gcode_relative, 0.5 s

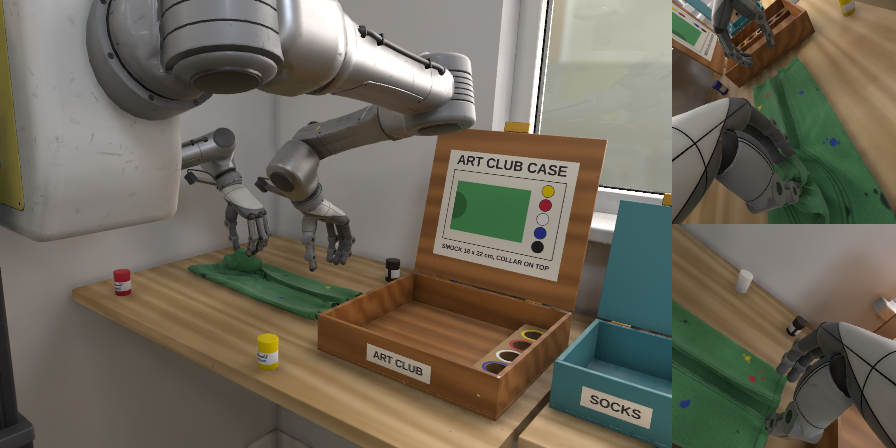R 600 86 105, 0 1 -100, 100 0 0, 47, tips 13 19 134, 25 83 135, 7 83 135, -11 83 131. L 614 349 75, 0 5 -100, -12 99 5, 30, tips 15 -27 134, 25 -74 136, 6 -74 135, -11 -74 132. Base. Camera -254 -667 471, 74 62 -25, 65 -76 2

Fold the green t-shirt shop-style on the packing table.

T1 G91 G1 X0.0 Y0.0 Z0.0 A0.0 B0.0 C0.0 S47.1
T2 G91 G1 X1.5 Y5.1 Z5.8 A-0.1 B0.1 C2.6 S29.8
